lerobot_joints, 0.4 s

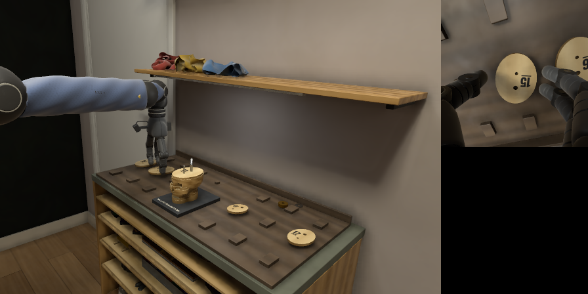R joints 44 0 0 47 -18 -90 -38, 1009 -212 51, 1 -1 -100, 56 83 0, 81, tips 0 -53 176, 15 51 178, -15 51 178. Torso joints 946. Base. Camera 178 -945 441, 83 48 -28, 50 -86 4
{"j1.pos": 43.6, "j2.pos": 0.4, "j3.pos": -0.4, "j4.pos": 47.4, "j5.pos": -17.8, "j6.pos": -89.9, "j7.pos": -38.2, "grip.pos": 53, "thumb_x.pos": 0.0, "thumb_y.pos": -52.7, "thumb_z.pos": 176.5, "index_x.pos": 15.2, "index_y.pos": 51.0, "index_z.pos": 178.4, "middle_x.pos": -15.2, "middle_y.pos": 51.2, "middle_z.pos": 178.3, "t1.pos": 946.4, "forward.pos": 0.0, "left.pos": 0.0, "turn_left.pos": 0.0}

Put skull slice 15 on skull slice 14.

{"j1.pos": 44.3, "j2.pos": 0.5, "j3.pos": -0.4, "j4.pos": 46.2, "j5.pos": -17.4, "j6.pos": -88.9, "j7.pos": -38.1, "grip.pos": 54, "thumb_x.pos": 0.0, "thumb_y.pos": -53.5, "thumb_z.pos": 176.5, "index_x.pos": 15.2, "index_y.pos": 51.8, "index_z.pos": 178.4, "middle_x.pos": -15.2, "middle_y.pos": 52.0, "middle_z.pos": 178.3, "t1.pos": 946.4, "forward.pos": 0.0, "left.pos": 0.0, "turn_left.pos": 0.0}
